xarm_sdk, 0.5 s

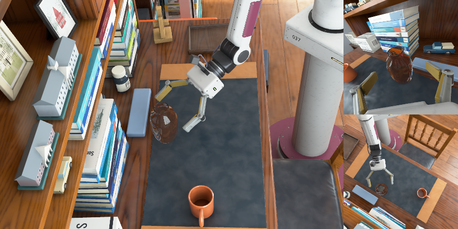R 702 -83 92, 90 -11 -42, -13 -99 0, 144. Camera 1201 670 1143, -36 -54 -76, -75 65 -10
arm.set_servo_cartesian([702.2, -83.1, 92.5, -179.9, -65.0, -7.3])
arm.set_gripper_position(849)

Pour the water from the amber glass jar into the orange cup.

arm.set_servo_cartesian([738.0, -86.4, 73.0, -180.1, -65.1, -7.1])
arm.set_gripper_position(649)
